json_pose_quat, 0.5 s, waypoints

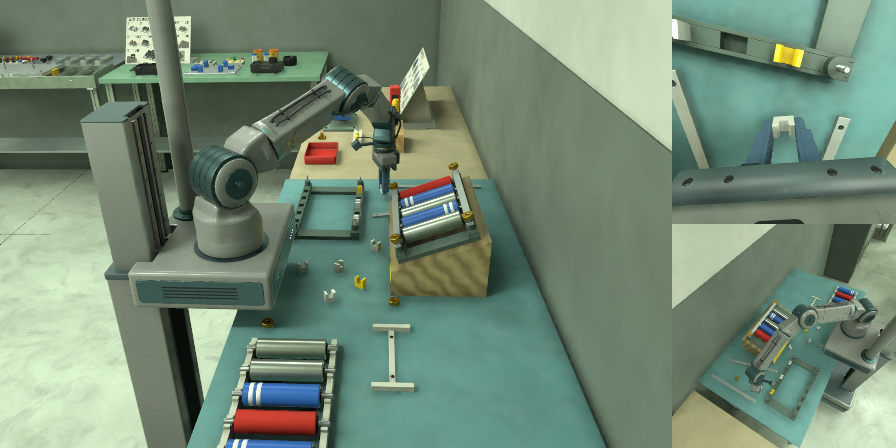R 394 582 888, 0 0 -100, -29 96 0, 23. Base. Camera 401 -1125 1637, -8 89 -46, 100 8 -3
{"arm": {"position": [0.394, 0.582, 0.888], "rotation": [0.001, -0.147, 0.989, -0.001], "gripper": 0.023}, "base": [0.000, 0.000, 0.000]}

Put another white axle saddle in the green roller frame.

{"arm": {"position": [0.340, 0.536, 0.936], "rotation": [-0.001, -0.039, 0.999, 0.000], "gripper": 0.015}}
